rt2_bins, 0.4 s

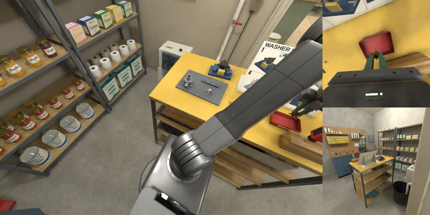R 509 -393 1006, 0 0 -100, -25 -97 0, 14. Base. Head 29 54. Camera -104 33 1519, 51 28 -81, 48 -88 0

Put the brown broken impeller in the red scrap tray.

0 125 138 100 128 128 128 255 128 128 128 128 128
